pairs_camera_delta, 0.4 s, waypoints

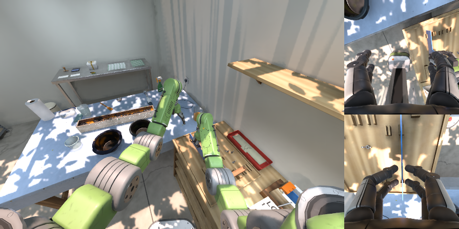R 199 209 834, 5 71 70, -91 31 -25, 14, tips 19 -14 146, 18 15 146, -18 15 146, -18 -15 147. L 3 44 753, 0 73 68, 100 -4 4, 126, tips 18 74 147, 18 -74 147, -18 -74 147, -18 74 147. Base. Camera 841, 0 -73 -69

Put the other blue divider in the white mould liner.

R: position x=+0 y=+10 z=+11 thumb thumb_x=+0 thumb_y=+0 thumb_z=+0 index index_x=+0 index_y=-1 index_z=+0 middle middle_x=+0 middle_y=+0 middle_z=+0 ring ring_x=+0 ring_y=-1 ring_z=+0 | L: position x=+0 y=+0 z=+0 rotation rx=+0.0 ry=+0.0 rz=+0.0 | base forward=+0 left=+0 turn_left=+0.0
